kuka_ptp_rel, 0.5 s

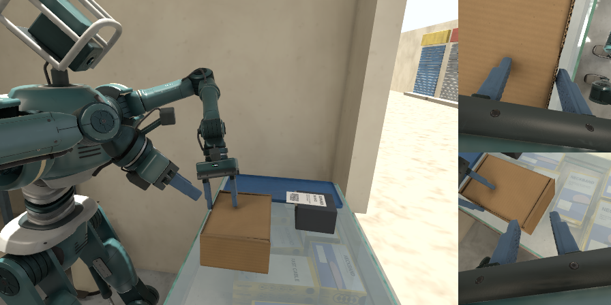R joints 132 77 -118 135 -92 48 24, 420 -190 228, 58 47 -67, 64 -77 0, 40. L joints 112 28 -119 110 -86 45 -13, 451 23 90, 21 -34 -92, -97 1 -23, 60. Torso joints 416. Base. Camera 569 -691 466, -14 94 -30, 99 15 3

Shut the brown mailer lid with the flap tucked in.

R: PTP_REL {A1 0.10, A2 -0.09, A3 0.11, A4 -0.03, A5 0.12, A6 0.09, A7 0.06}
L: PTP_REL {A1 0.61, A2 -0.20, A3 -0.72, A4 -0.06, A5 0.43, A6 -0.76, A7 -0.30}
L: GRIP(59.1)
